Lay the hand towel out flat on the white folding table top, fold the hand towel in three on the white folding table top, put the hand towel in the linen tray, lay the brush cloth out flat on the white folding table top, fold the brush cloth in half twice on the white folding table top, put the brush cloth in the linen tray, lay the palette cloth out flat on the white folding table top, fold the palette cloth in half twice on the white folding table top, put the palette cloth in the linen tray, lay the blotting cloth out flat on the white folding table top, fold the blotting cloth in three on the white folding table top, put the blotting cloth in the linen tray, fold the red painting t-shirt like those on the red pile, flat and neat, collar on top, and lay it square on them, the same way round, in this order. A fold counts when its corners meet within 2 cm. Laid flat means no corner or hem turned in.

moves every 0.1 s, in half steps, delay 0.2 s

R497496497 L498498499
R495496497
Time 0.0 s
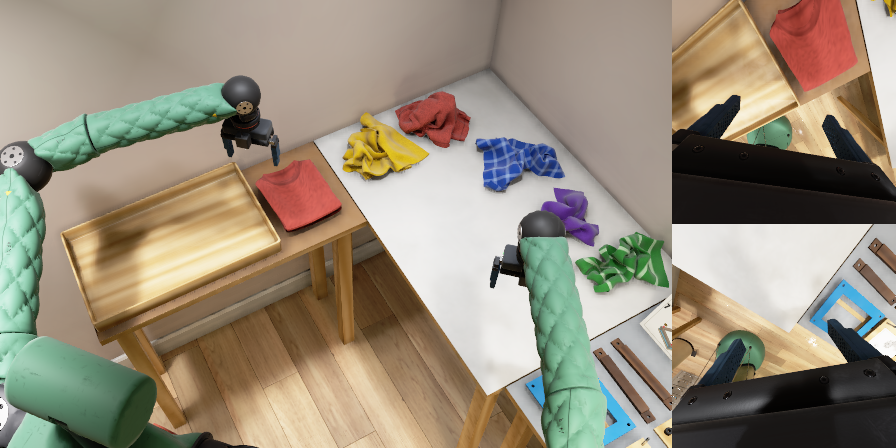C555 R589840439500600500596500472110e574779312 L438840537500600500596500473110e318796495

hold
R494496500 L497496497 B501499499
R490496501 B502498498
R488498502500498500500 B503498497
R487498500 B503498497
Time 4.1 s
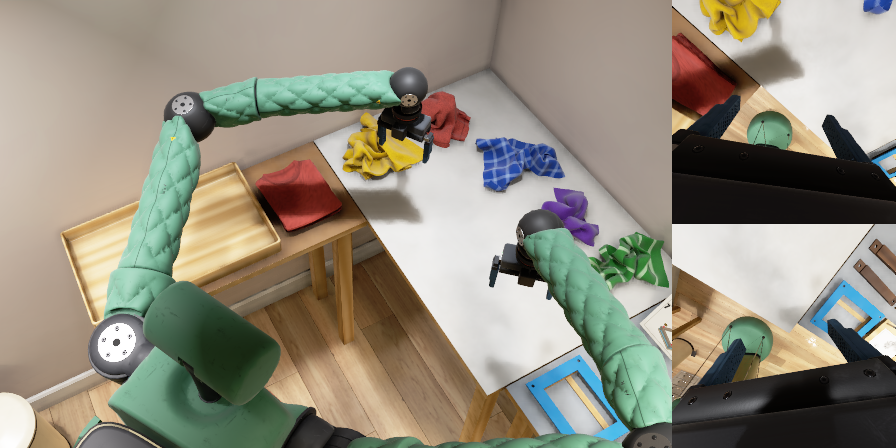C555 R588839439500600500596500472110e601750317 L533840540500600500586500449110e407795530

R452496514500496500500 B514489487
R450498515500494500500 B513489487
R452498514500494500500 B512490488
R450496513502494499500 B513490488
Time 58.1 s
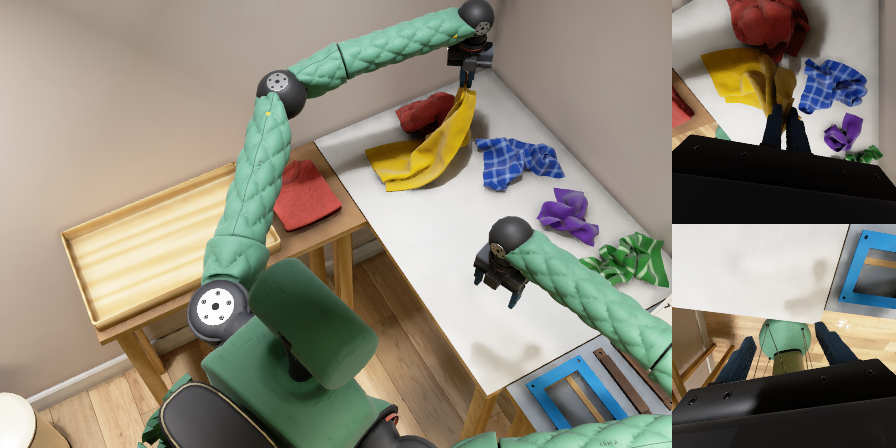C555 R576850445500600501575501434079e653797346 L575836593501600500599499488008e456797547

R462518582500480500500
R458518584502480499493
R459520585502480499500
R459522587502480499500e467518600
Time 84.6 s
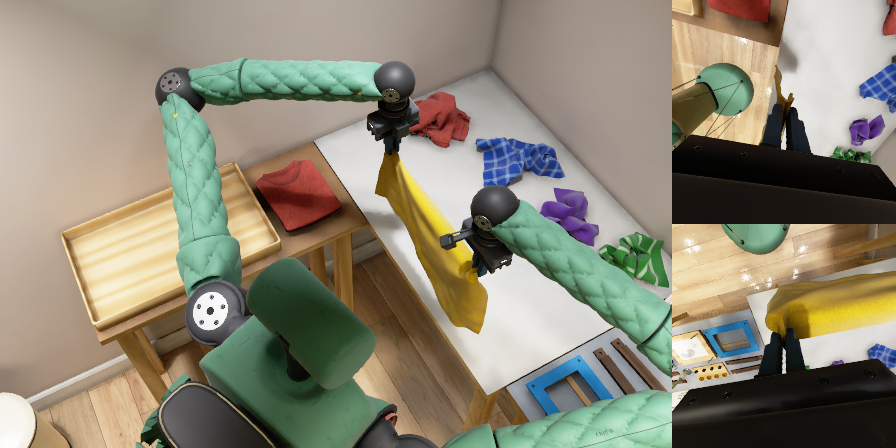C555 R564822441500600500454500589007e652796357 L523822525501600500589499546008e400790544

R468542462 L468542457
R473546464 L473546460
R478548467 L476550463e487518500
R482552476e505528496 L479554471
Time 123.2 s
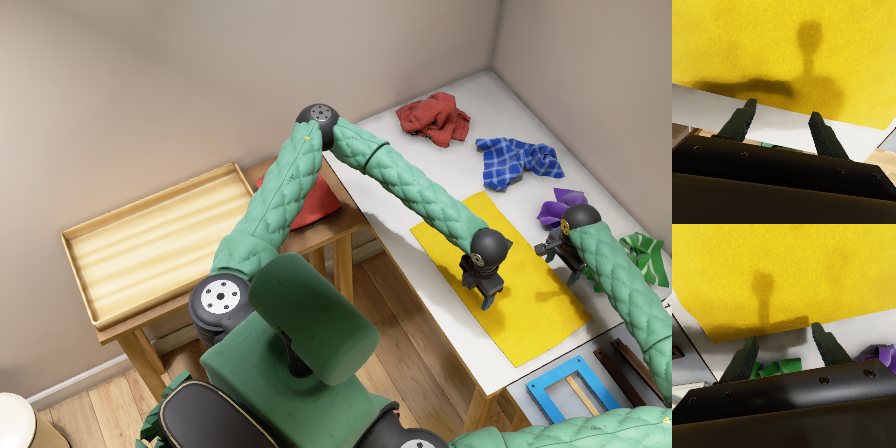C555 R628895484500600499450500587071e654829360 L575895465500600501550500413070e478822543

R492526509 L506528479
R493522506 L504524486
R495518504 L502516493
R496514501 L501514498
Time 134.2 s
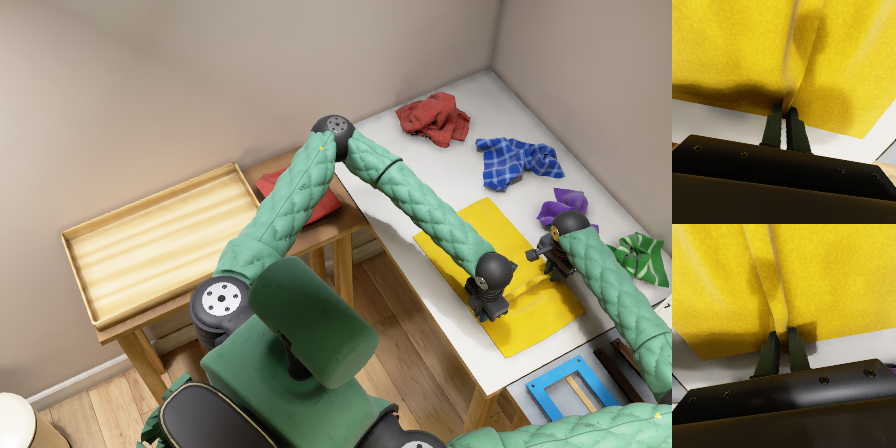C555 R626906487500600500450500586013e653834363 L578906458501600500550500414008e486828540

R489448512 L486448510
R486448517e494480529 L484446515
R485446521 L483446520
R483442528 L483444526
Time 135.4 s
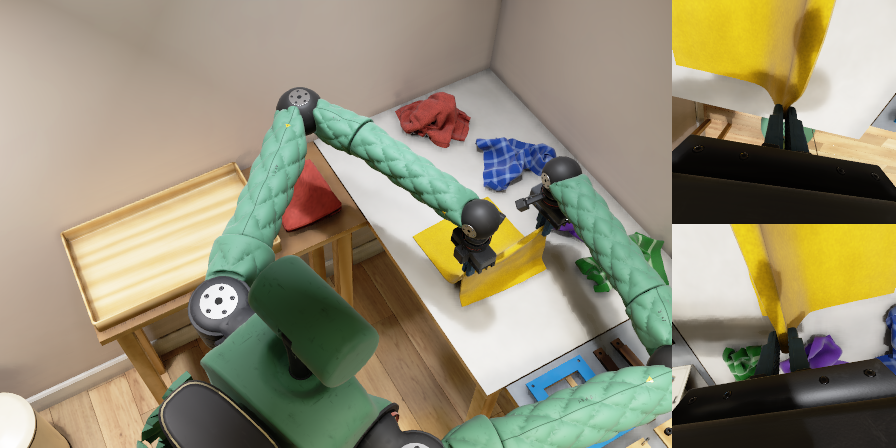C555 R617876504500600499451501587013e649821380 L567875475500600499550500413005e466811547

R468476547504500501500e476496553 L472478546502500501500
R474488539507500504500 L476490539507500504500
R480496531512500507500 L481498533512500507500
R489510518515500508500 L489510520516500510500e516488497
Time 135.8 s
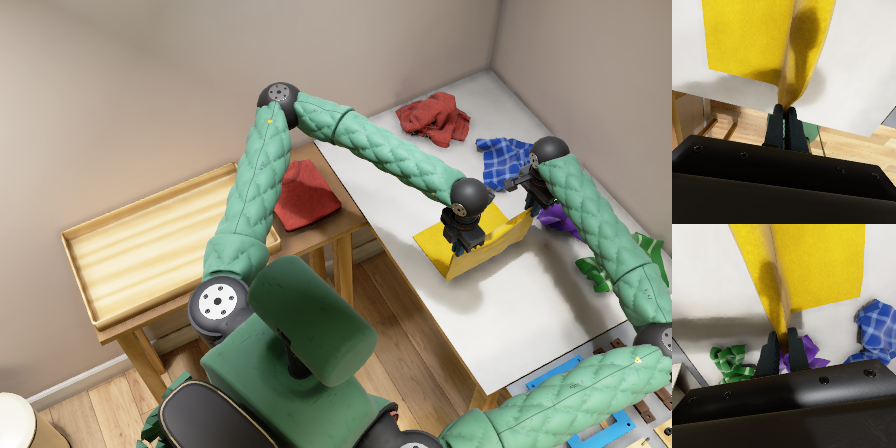C555 R610870515500600501450499587013e645818390 L561870485499600500550501413005e455808549

R494518508517500509500 L496518507518500511500
R501524496520500511500 L501524496520500511500
R506528484518500511500 L504526486517500509500
R512524478516500510500 L510524478515500508500
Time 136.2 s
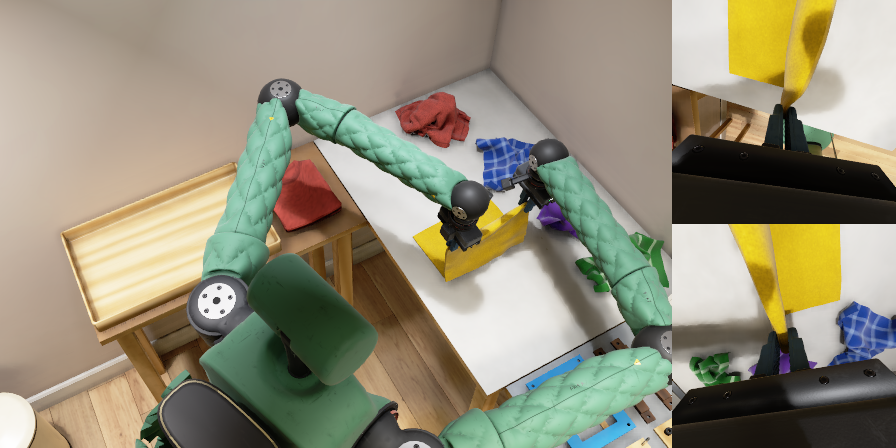C555 R608873518494599511451487586013e645821390 L559873489493599511550514414005e456805549

R513522475515500508500 L513524473515500508500
R515522473515500508500 L514524471515500508500
R516520470513500509500 L516520470515500508500
R516522470513500509500 L515520468515500508500
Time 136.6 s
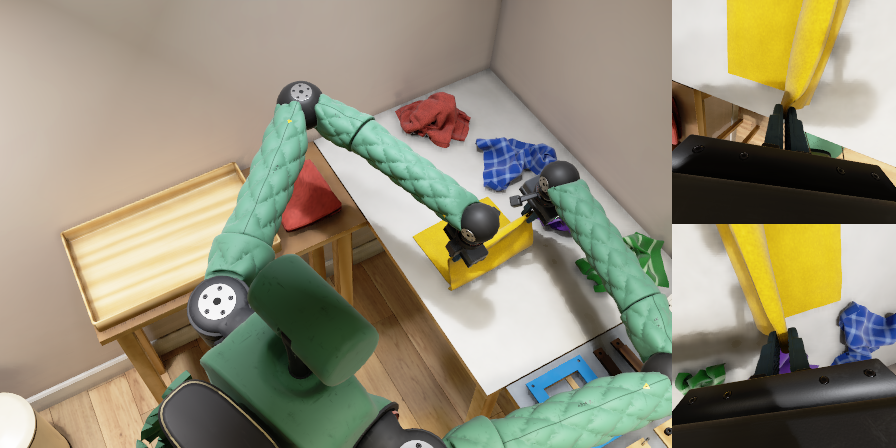C555 R611879514487596523452474584013e649829380 L562879485486596523548526416005e467805546

R515522468513500509500 L515520468515500508500
R515522468512500507500 L515520468512500507500
R516518470512500507500 L515520468511500507500e563504473
R515520468512500507500e506526457 L514520469510500505500e565484468
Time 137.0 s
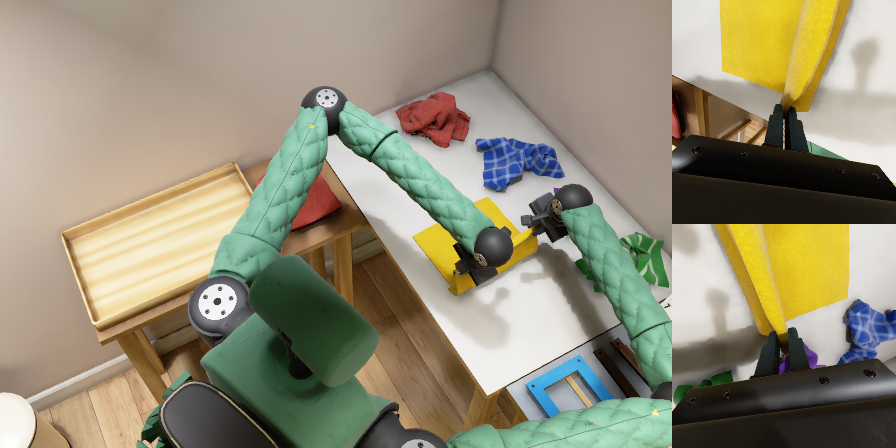C555 R615884508481593532454463581013e652836368 L566884479481593533546538420005e481805541

R515520468510500505500 L514520469512500505500e568470461
R515518466510500505500 L514520469512500505500e567476459
R514520469511500507500 L513524467511500507500e568480456
R515518473512500507500 L514518471511500507500e567472453
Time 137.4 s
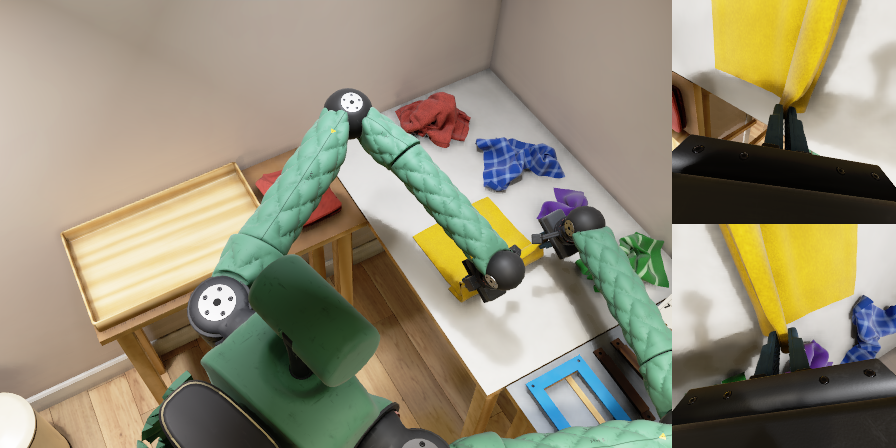C555 R619889501477589539456454577013e654840356 L569889472477589540545546423005e495800534

R516522470512500505500 L514520469511500507500
R514522469510500505500 L515522468510500505500
R516522470507500504500 L516522470507500504500e552518465
R514522471506500505500 L517522472507500502500
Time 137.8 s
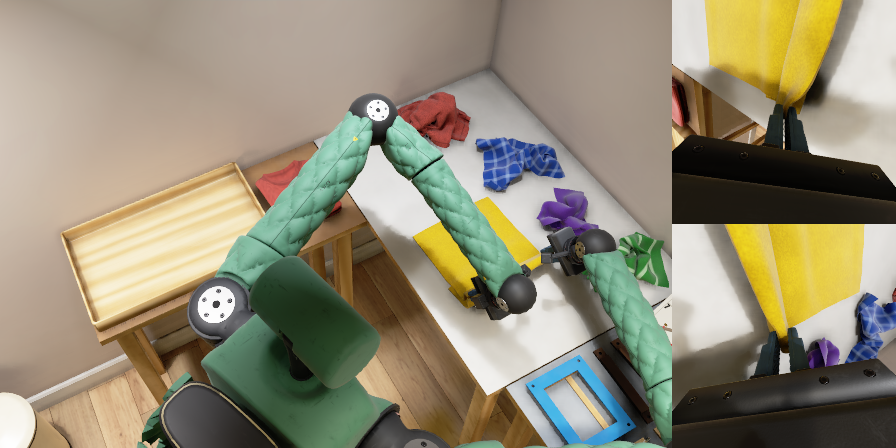C555 R622894494473584547458446573013e654846345 L573894465472584547542554427005e508795525

R512522471507500504500 L514522471507500502500
R514522471507500504500 L514522469507502504500
R514520471507500502500 L514522469507500504500e549508456
R509512481 L509514481
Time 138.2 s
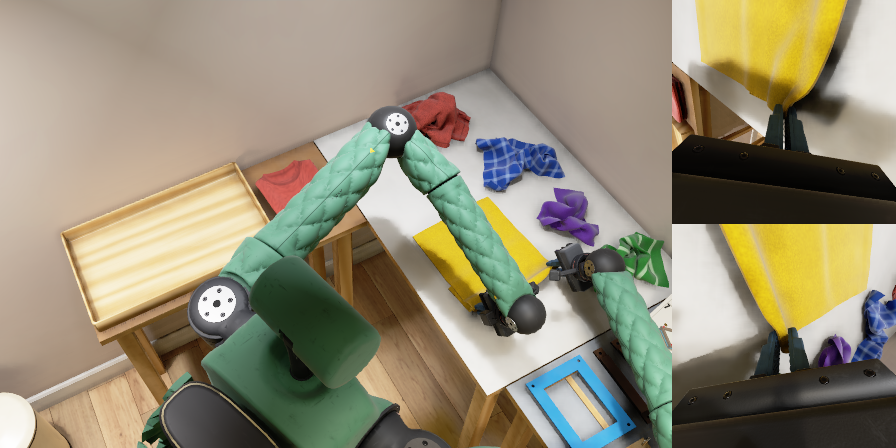C555 R626899488470581551460441570013e654849335 L577899459470581551541559430005e518798518

hold
hold
hold
hold
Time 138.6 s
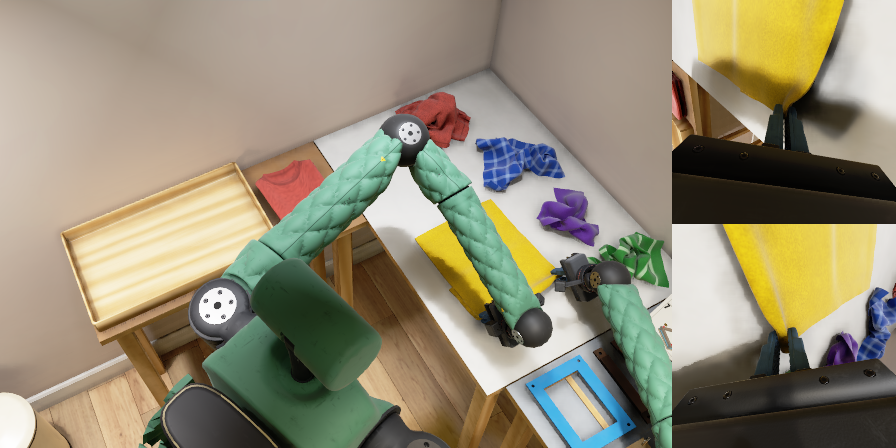C555 R628902485470579553461439569013e653852330 L579902456469579553540561432005e524798512

hold
L499496496
hold
hold
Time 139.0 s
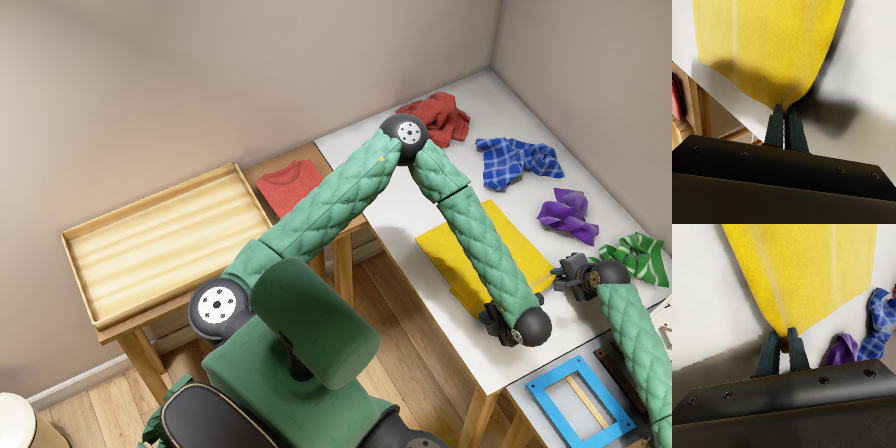C555 R628902485470579553461439569013e653851330 L579902456469579553540561432005e524798512

L498498501
hold
hold
hold
R498496499500500500514 L498496499500500500514
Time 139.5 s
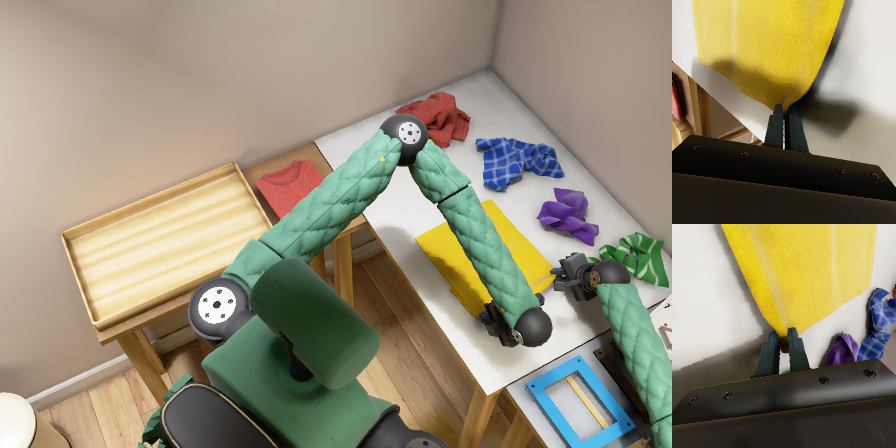C555 R628902485470579553461439569013e653851330 L579902455469579553540561432005e525798512

R496496499500500500504 L498496499500500500512
hold
L496498501
R498498501
hold
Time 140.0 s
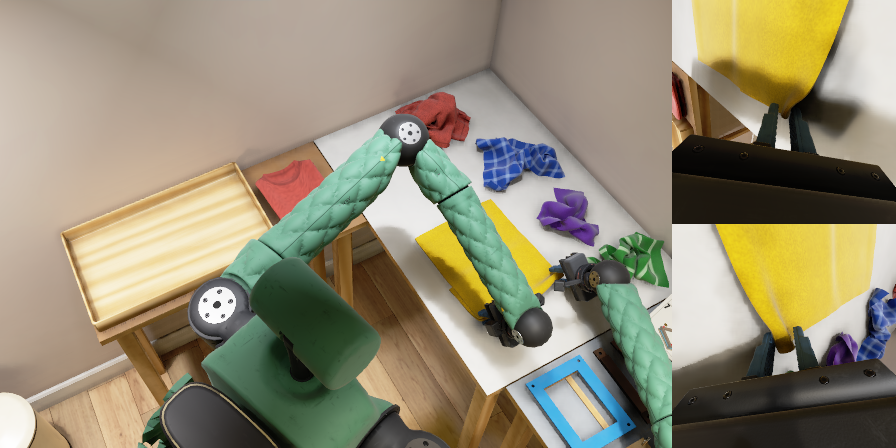C555 R628902485470579553461439569018e653851330 L579902455469579553540561432017e525798512

R498496501500500500511 L498496499500500500512
L499496498
hold
hold
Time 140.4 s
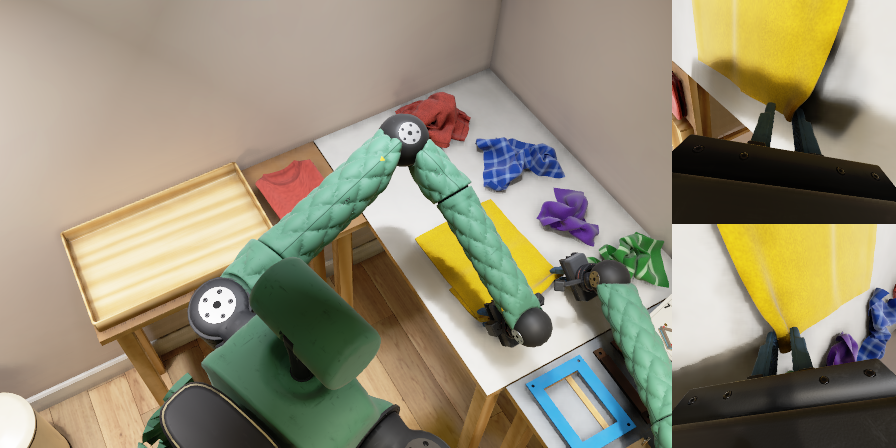C555 R628902485470579553461439569017e653852330 L579902455469579553540561432029e525798512

R500494494e499498502 L500494494
R506488484 L506488484
R511482474 L511482474
R514482469 L514482469
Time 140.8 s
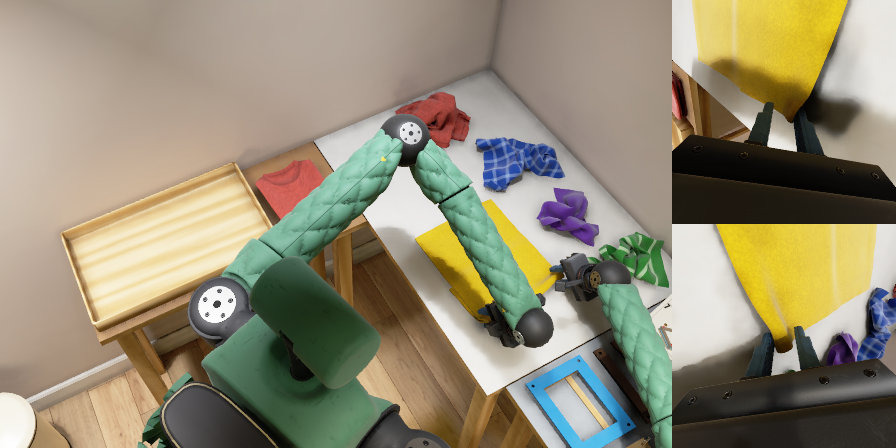C555 R628901484470579553461439569029e653851330 L579901455469579553540561432029e525798511

R514480471 L514482471e524488470
R515480473 L513482473e527464458
R510484478 L509484481e522464462
Re499496498
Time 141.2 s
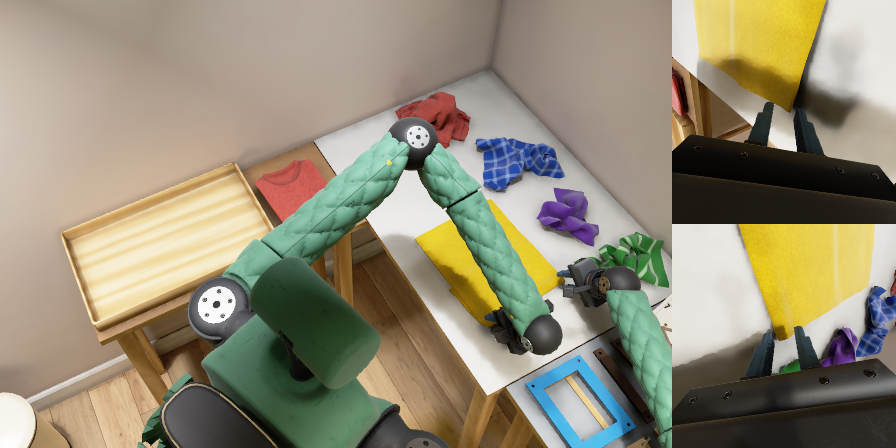C555 R631898478470579553461439569028e653849324 L583898449469579553540561432029e529796507

R498496499
hold
hold
hold
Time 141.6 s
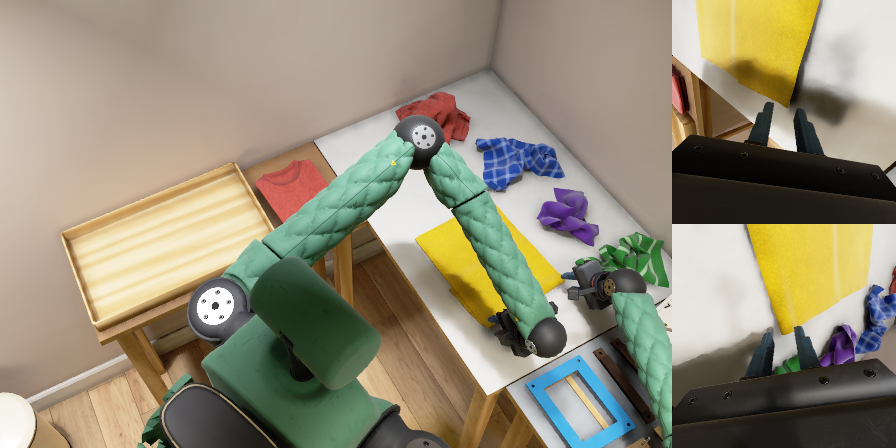C555 R633897476470579553461439569028e653847321 L584897447469579553540561432029e531789502

R498480499489500493506 L495480497489500493506
R498466499477500486513 L492466500477500486512
R495458504472500483500 L485458507472500483500
R495462506470500484511 L482462510472500483506
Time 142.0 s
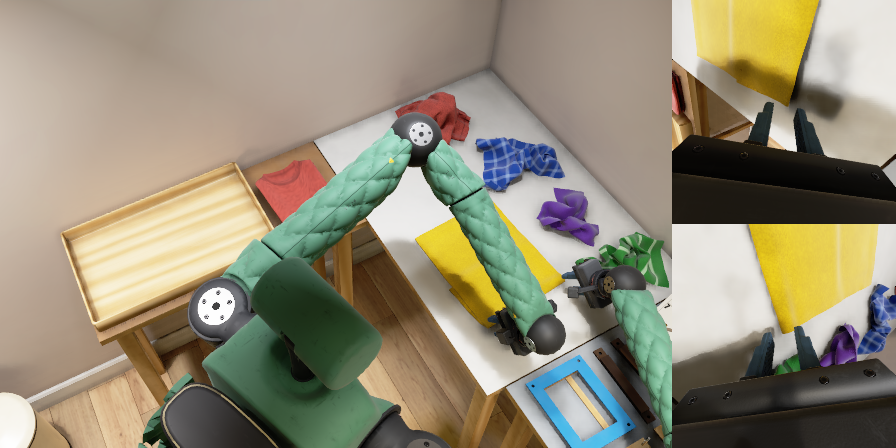C555 R633895476472583549459444572028e654846322 L583895446471582549542557429032e530789504

R497468509473500485500 L477468515473500485500
R494474516475500485505 L471472521475500485505
R491480526477500486500 L458480535477500486500
R485484532479500487505 L449488547480500489505
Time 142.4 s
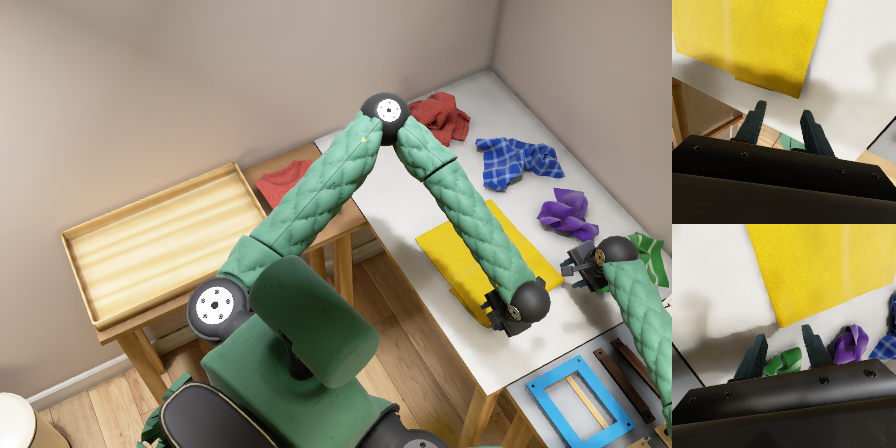C555 R632888478482593531454464581052e655839333 L579888449482593531547536419052e515788518

R482492537480500489500e495480587 L443494553481500491500
R482492543480500489504 L440496556480500489505e386524564
R482494543482500489500 L436498559482500489500
R481492541482500489505 L436496559482500489504
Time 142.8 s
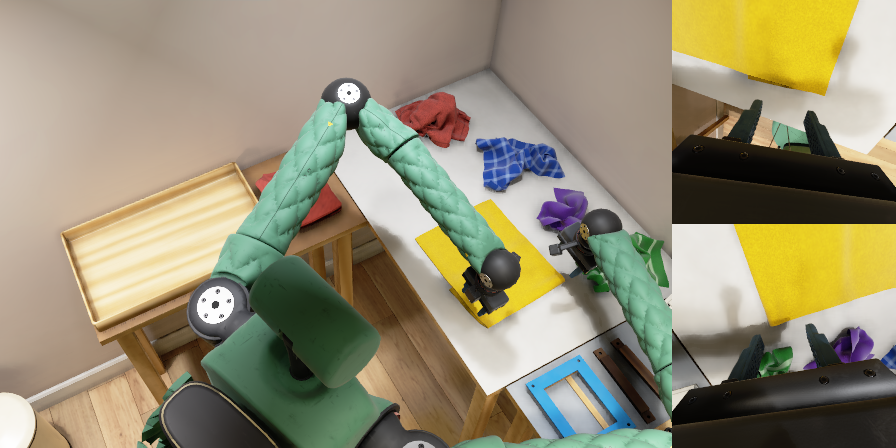C555 R630886485490598516451481585061e655834349 L569886459490598516549519415062e494791533

R481492541481500487500 L438496558482500489500
R480492539482500489500 L443494555483500491500e380530538
R487494525489500493500 L462496534488500495500
R496494507497500497500 L486496510
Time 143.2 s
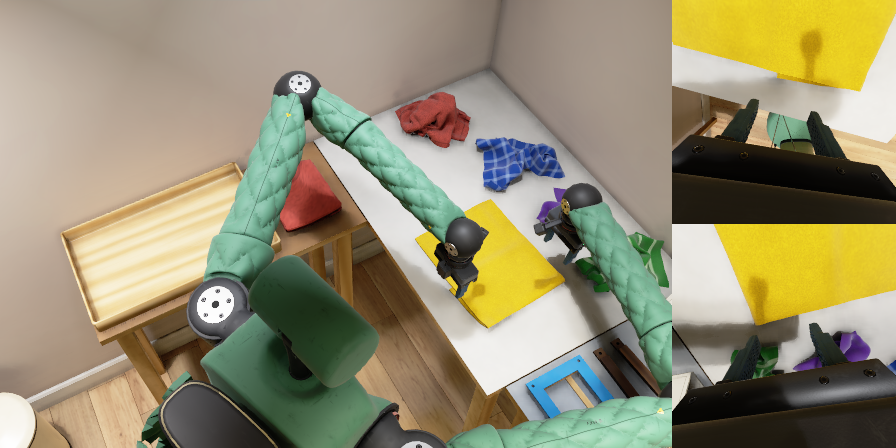C555 R626885494498600503450497587066e653829366 L556885472498600503550503413066e466796545

L501498496500500500500
R501498496
L499498498
hold
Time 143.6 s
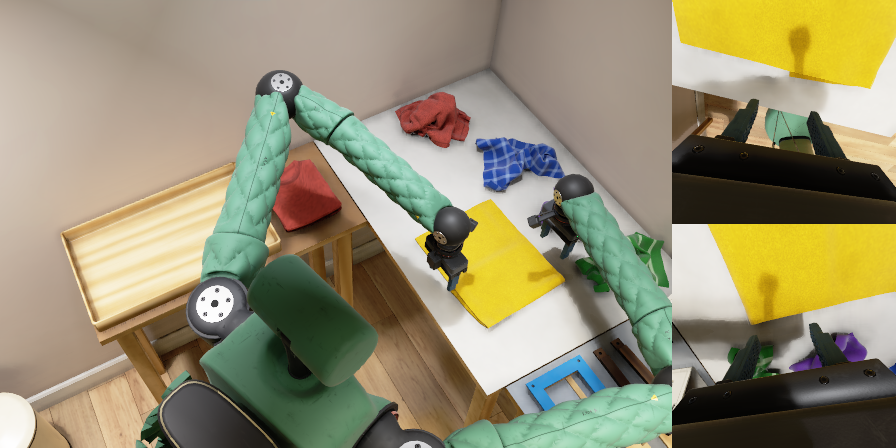C555 R625885496501600499450501587066e651828372 L553885475500600499550499413066e456797547

hold
L496498501
hold
hold
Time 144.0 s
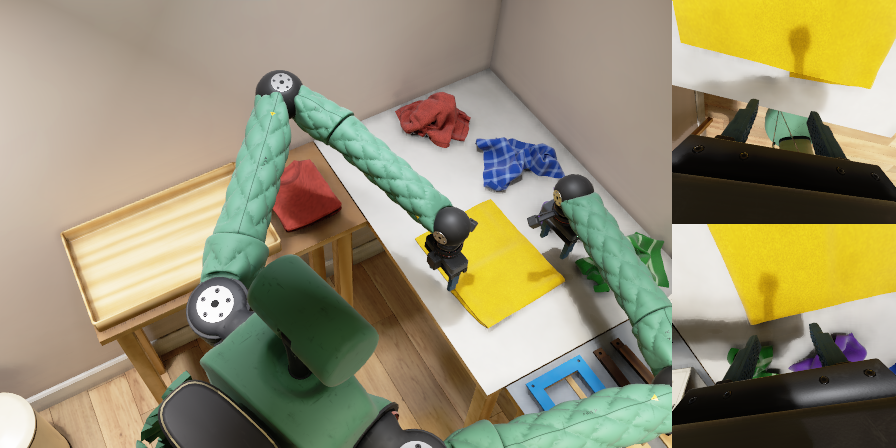C555 R625885496501600500450501587066e651828372 L553885475500600499550499413066e456797547

hold
hold
R480514523498500499500 L512512513
R460530548495500497500 L526530525497498497500
R446542558495498497500e469522585 L530540531495498497500
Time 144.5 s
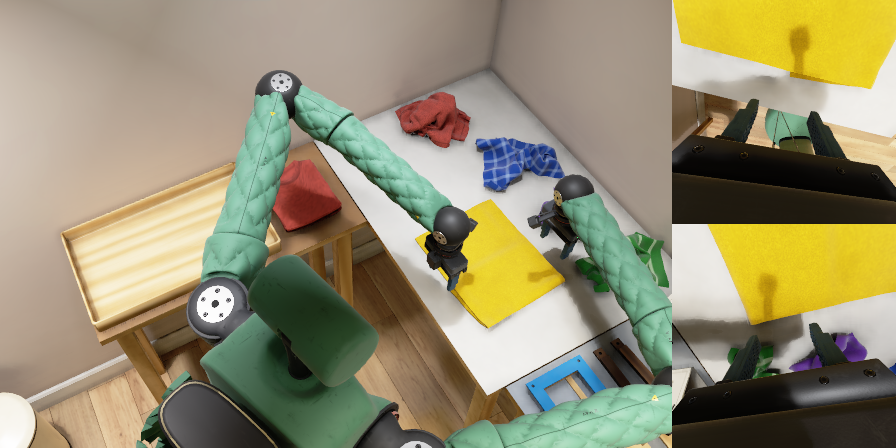C555 R625885497501600499451501587066e651828372 L553885475500600499550499413066e455797547

R451542552495498497500 L528538529495500497500
R456538542 L525536520497500497500e513532502
R466534531499500498500 L521536513
R477532520 L515534508499500498500
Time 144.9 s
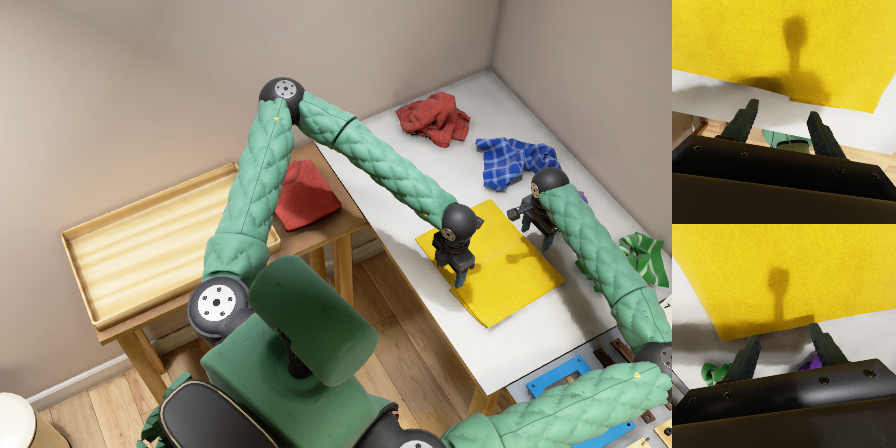C555 R615895508502600495450505586066e646831386 L560894482501600496550496414066e457804548

R486532510 L509532503
R492524507 L505524503
R497518503 L502520499
R498514501 L499514498
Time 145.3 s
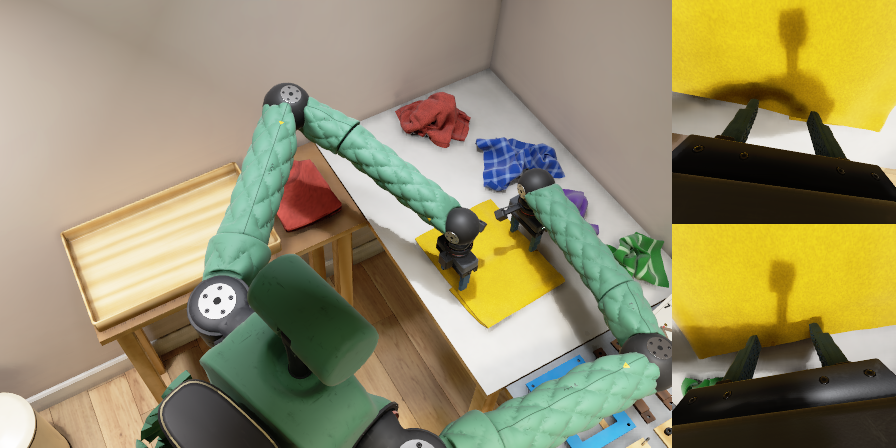C555 R611902513503600495450506586066e643835393 L563901484502600495550495414066e459808548

R499512498 L499510498
hold
R499500496
hold
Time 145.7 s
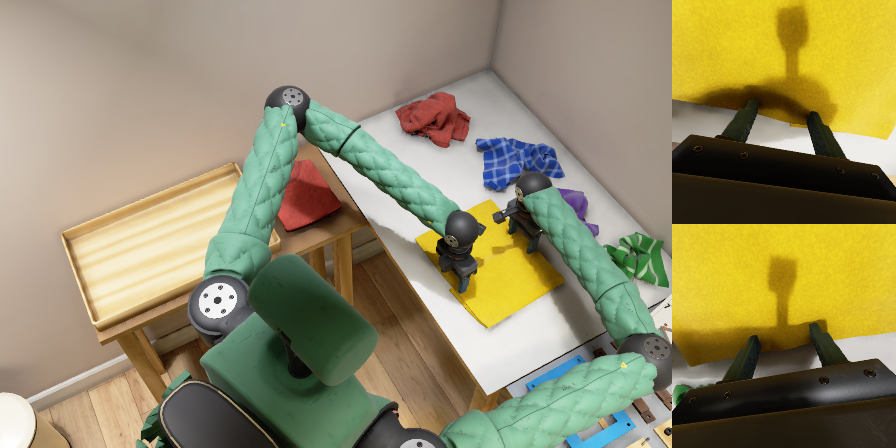C555 R611905513503600495450505586066e642837393 L563905484502600495550495414066e459811548

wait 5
L499498496
hold
hold
hold
R499500498 L499500498
R499502498 L499502498
hold
R499502498 L499502498
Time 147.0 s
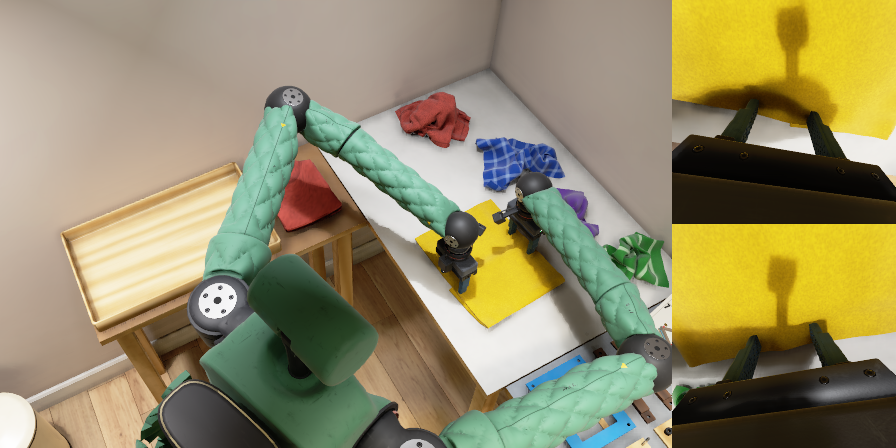C555 R611905513503600496450505586066e642837393 L563905484502600495550495414066e459811548

R499504498500500500494 L499502498500500500494
L499502498
L499504498
hold
hold
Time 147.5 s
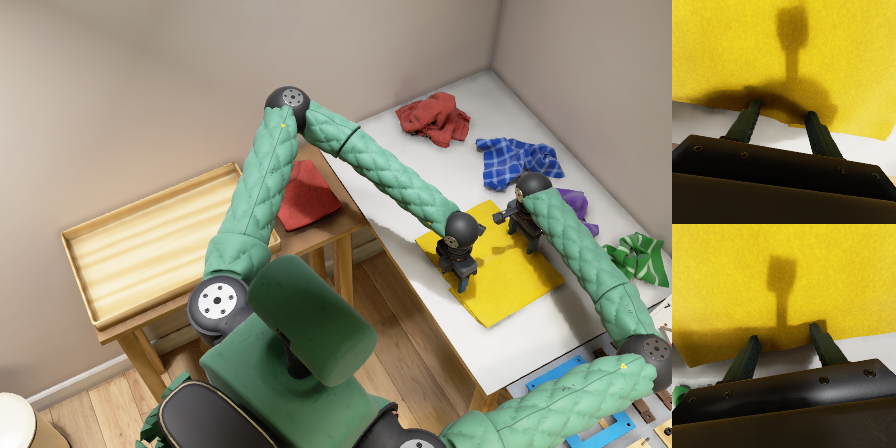C555 R611905513503600496450505586061e642837393 L563905484502600495550495414060e460811548

hold
R499504498498500499494 L499504498500500500495
hold
R499504498498500499495 L499502498498500501490
hold
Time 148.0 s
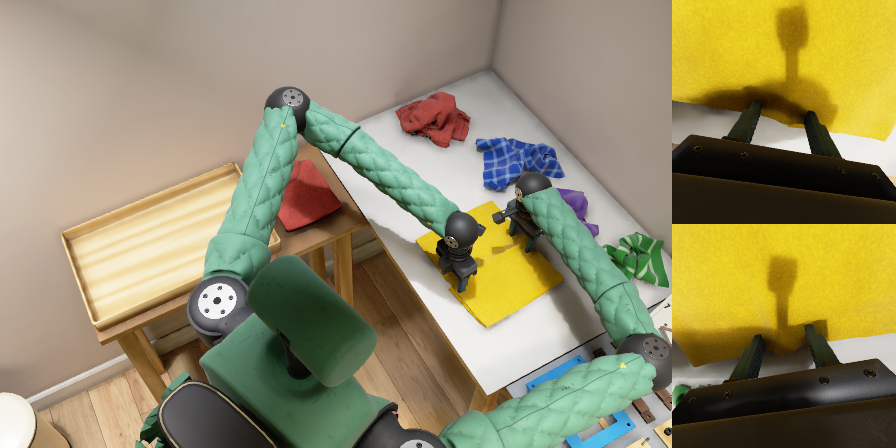C555 R611905513503600495450506586054e642837394 L563905484503600495550495414055e460811548

R501502496500500500494 L499504498499498498496
R501502496500500500500
R499504496498500499494 L498504499500500500494
L498504499498500501500
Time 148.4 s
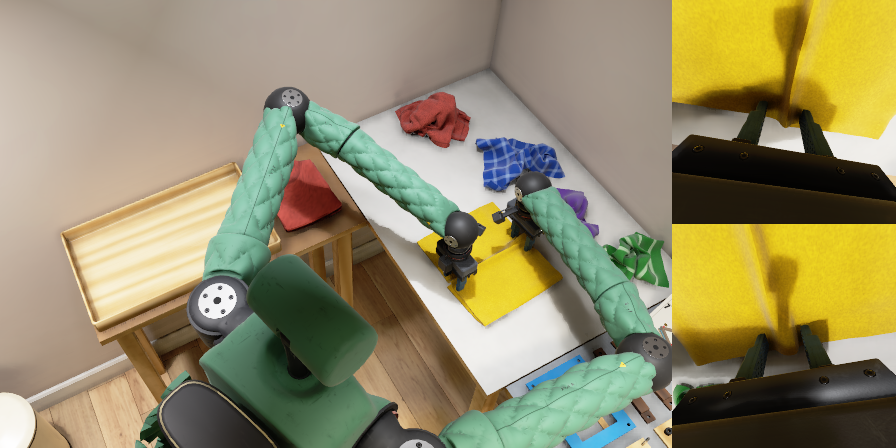C555 R611905513503600495450506586044e642837394 L563905484503600494551493414044e459812549

R499504498498500499494 L498504499498500499494
R499504498498500499500
R499502498498500499494 L499504498498500501494
R499504498498500499500 L499504498498500501500
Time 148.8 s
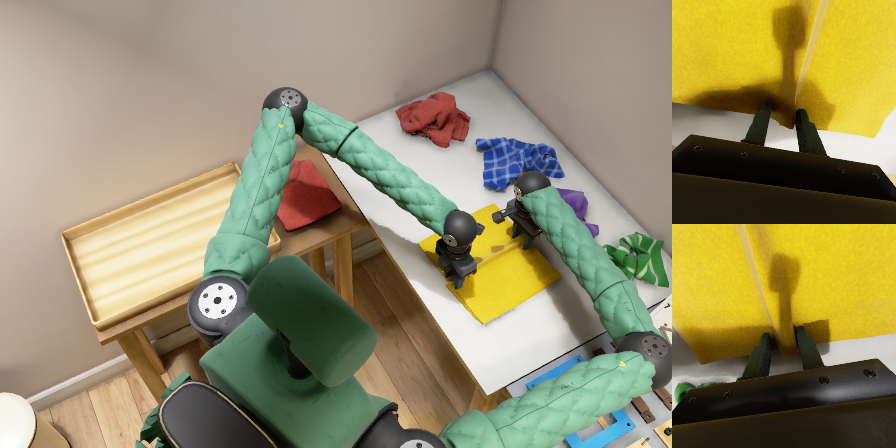C555 R611905513504600493450508586033e642837394 L563905484504600493551492414033e458812549

R499504498498500499493 L499504498498500499494
R499504496497500497500 L499504498498500499500
R499504496495500497493 L499504498498500499493
R499504496495500497500 L499504498495500497500
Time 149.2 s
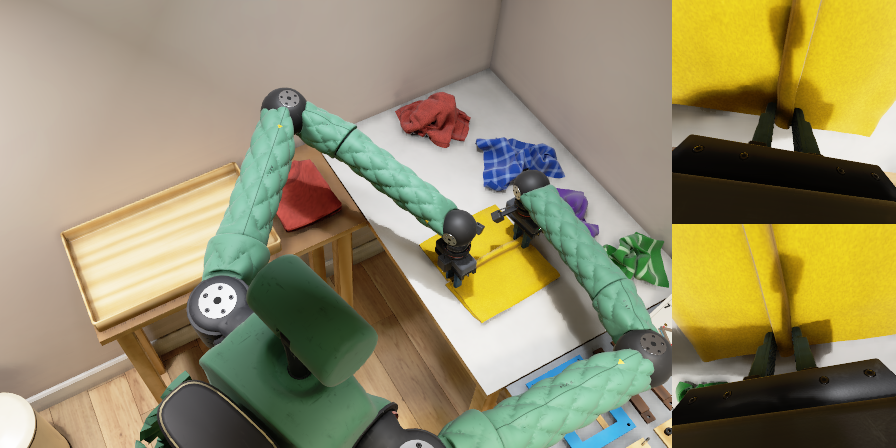C555 R611905513505600492450509586023e641837396 L563905484505600491551490414023e457813549

R499504498495500497493 L499504498495500497492
R499504498495500497500 L499504498495500497500
R501502496493500496493 L499504496495500497493
L499502496493500496500
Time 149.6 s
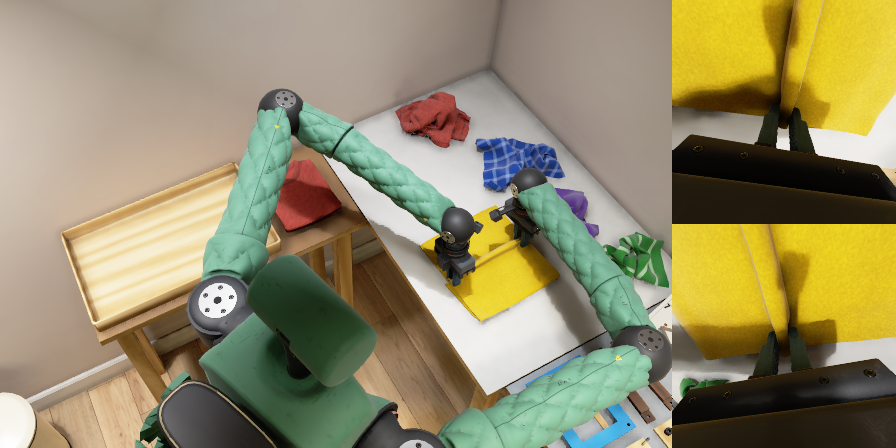C555 R611905513507599488450513586015e640836397 L563905484506599489550487414015e455814549

R499504498495500497493 L499504496495500497494
R499504498498500499493 L499504496498500499494
R501504496500500500494 L501504496500500500494
R501502496500500500500
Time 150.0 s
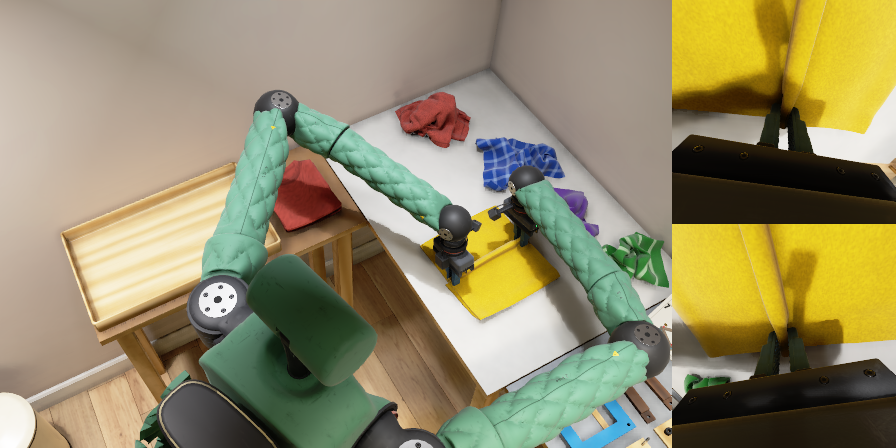C555 R611905513509598485450518585013e639835399 L563905484509599485550483415012e453816550

hold
hold
hold
hold
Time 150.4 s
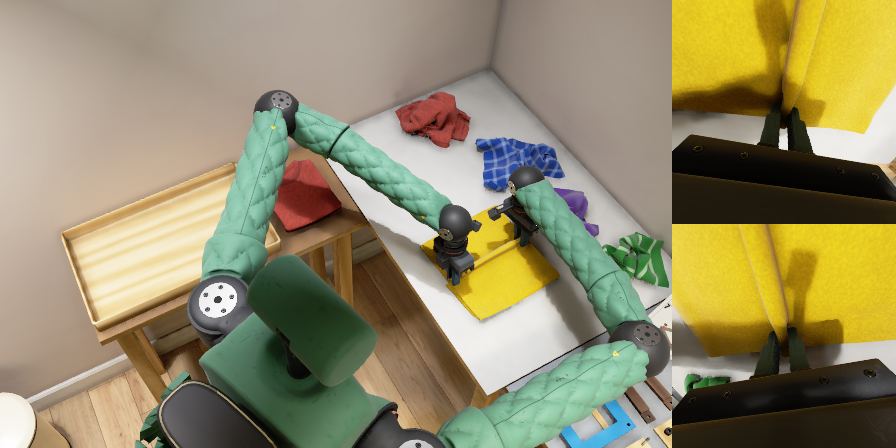C555 R611905513509598485450517585013e639835400 L563905484509599485550483415011e453816550

R502486493502500501500 L500486494502500501500
R503468491507500504500 L501468489506500505500
R507452488510500505500 L502454485508500506500
R510444484510500505500 L505448482510500505500
R511440482507500504500 L506444479507500504500
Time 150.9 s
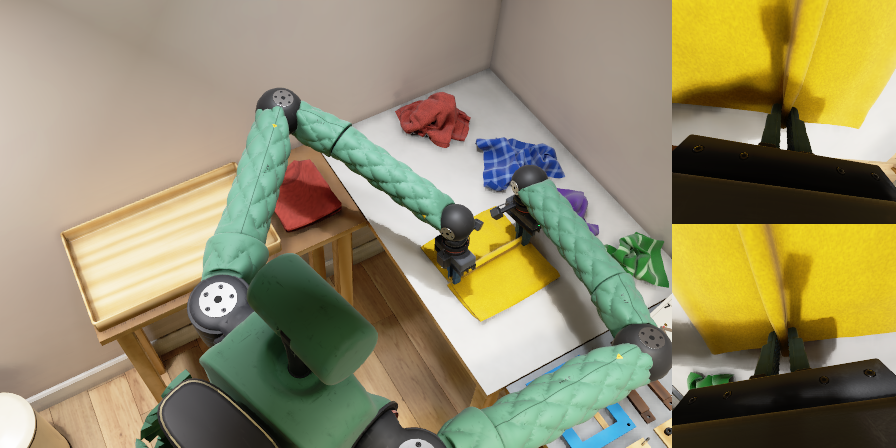C555 R611902512507599488450514586013e641834397 L563901483507599488550486415009e454814550

R511438480507500504500 L510440476507500504500e534462490
R513434475507500504500 L511436474508500506500
R519428471508500506500e517476466 L514430471508500506500
R520428471508500506500 L515430468507500504500
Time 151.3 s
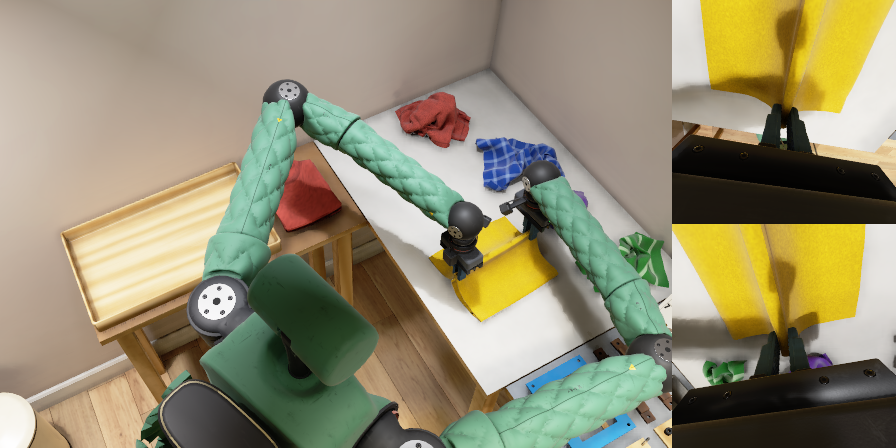C555 R613889509504600494450507586013e644831390 L565889479504600494550493414009e459805548

R519424471507500504500 L515426468507500504500e540458482
R518420476 L512422471
R514420477 L509424474
R509420483 L508422479e515468487
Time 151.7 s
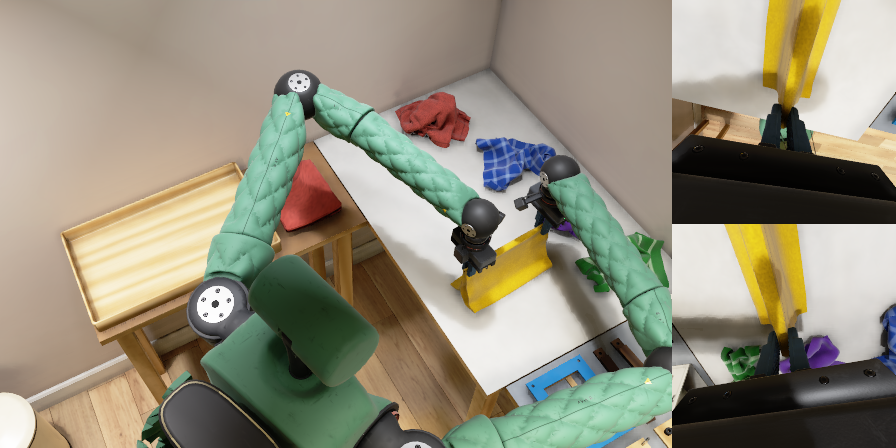C555 R617874503500600500449501586013e649824381 L569874473501600499551499414009e467795544

R508416485 L507420483
R508420485 L506420484
R507420488e499468502 L506422486e509470489
R503422491 L505422490
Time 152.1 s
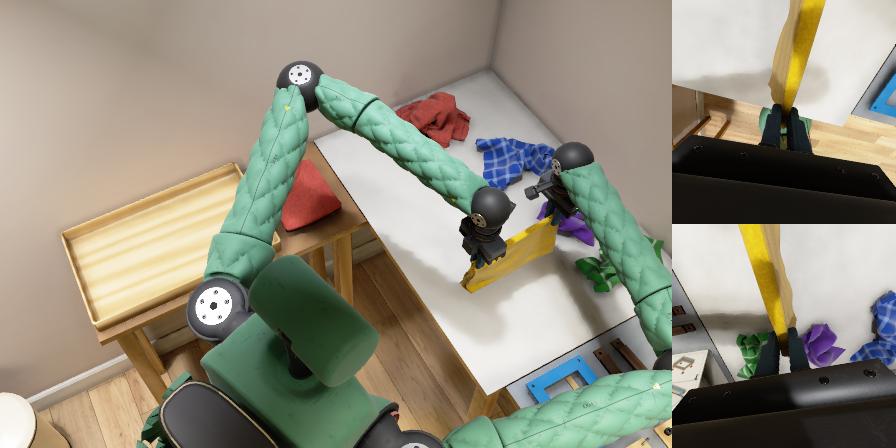C555 R619858499500600500449500586013e650818377 L571858469501600499551499414009e469785541

R500424494 L501428496
R498430499 L498434499
R497432503e491472517 L496438501e498478492
R493446506 L493446504
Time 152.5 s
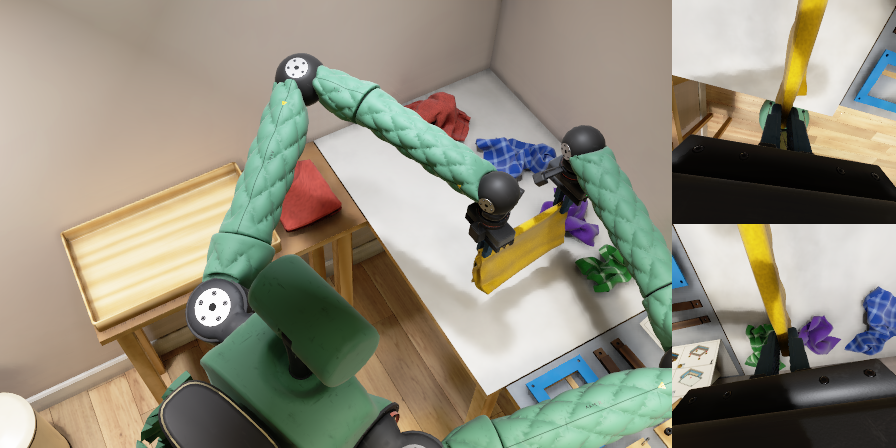C555 R621843497500600500449500586013e650810375 L573843467501600499551499414009e469778539

R490464507 L490462507
R488486516 L486484515
R486504523 L484504522
R481522529 L481522527
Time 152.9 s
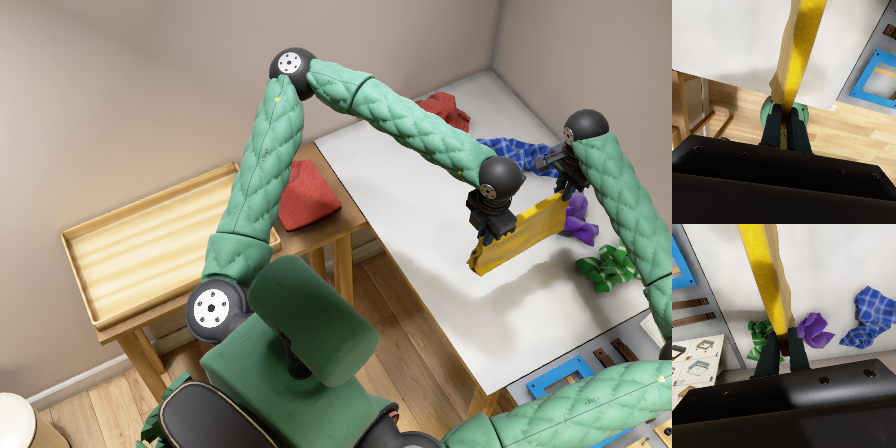C555 R619833498500600499449501586013e649805378 L572834468501600499551499414009e467773538

R478530530 L480532529
R478534532 L477536534
R479534534 L475534535e475530514
R479536534e485520540 L477534534
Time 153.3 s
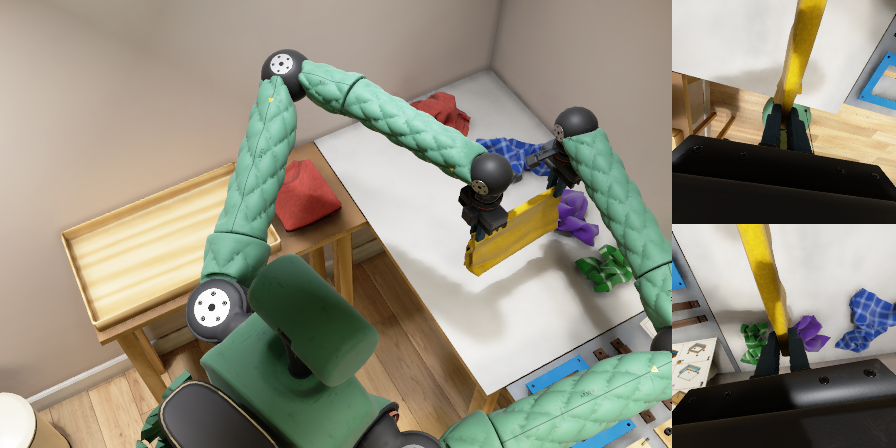C555 R616838504500600499449501586013e647806383 L568839475501600499551499414009e462776541

R479536534 L478534532
R479532534 L478534532
R479536534 L476536532
R479532534 L479536534
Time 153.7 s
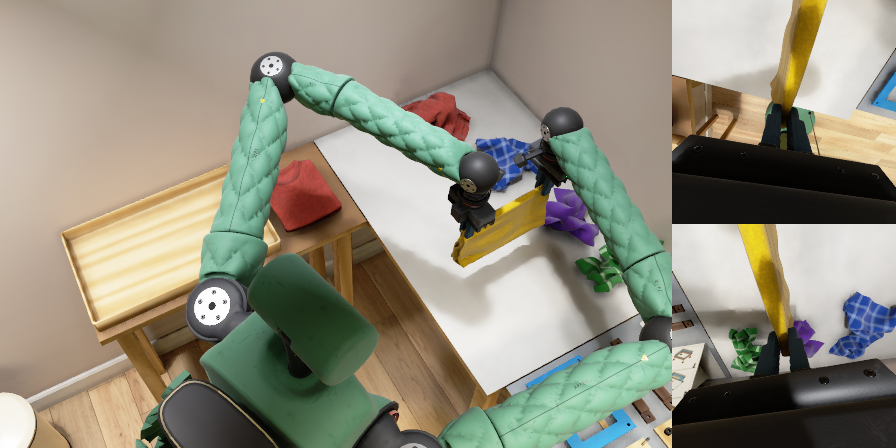C555 R612846512500600499449501586013e644809390 L564847482501600499551499414009e455780544

R481536533 L477538534
R481534533 L479536535
R481534533e477520542 L479536535
R479534534 L479534534e477526507
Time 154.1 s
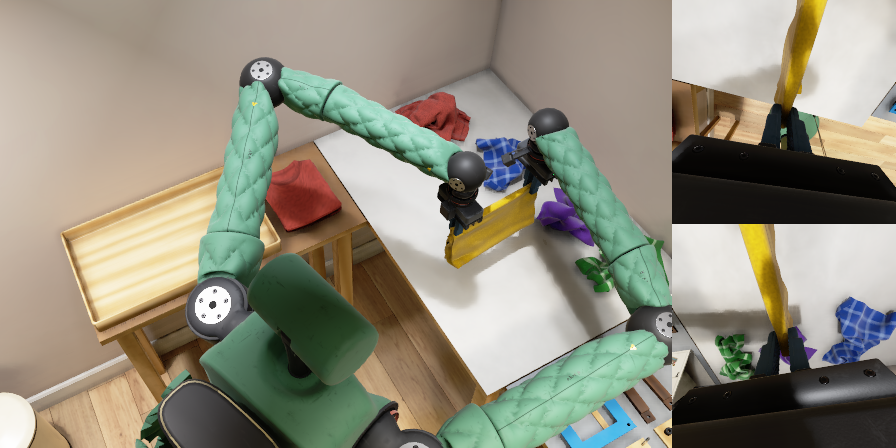C555 R608855519500600499449501586013e641813397 L559855490501600499551499414009e448787546

R480534531 L476534532
R481532533 L478530532
R481536533 L479534534
R481534535 L481534533501500502500
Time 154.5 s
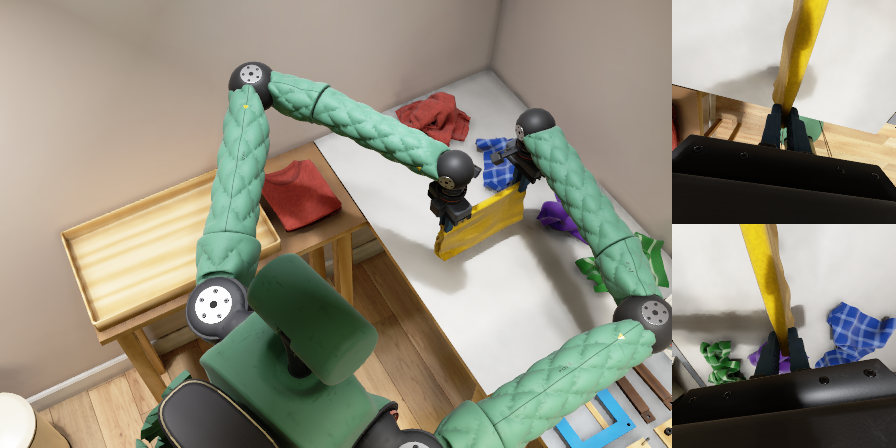C555 R603862527500600499449501586013e637816404 L555863498501600499551499414009e441791548

R483532532 L481532529
R489518518 L488518516
L495506504
hold
